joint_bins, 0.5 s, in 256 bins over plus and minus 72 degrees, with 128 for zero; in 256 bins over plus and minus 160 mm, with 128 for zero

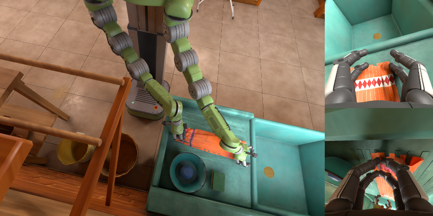R joints -50 60 -1 40 154 86 29, 552 364 29, 31 34 -89, -95 12 -28, 0, tips 19 -3 146, 18 8 148, -18 5 148, -18 -6 148. L joints 38 61 2 25 121 70 -63, 579 767 33, 5 74 -68, 96 -22 -18, 50, tips 18 33 147, 18 -33 146, -18 -33 147, -18 33 147. Torso joints 590. Camera 790 251 938, -40 -4 -91, -21 98 6

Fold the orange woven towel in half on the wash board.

128 128 128 128 128 128 128 1 128 128 128 128 128 128 128 128 128 128 128 128 130 128 141 130 138 154 125 100 128 128 128 128 128 128 128 128 128 128 127 128 128
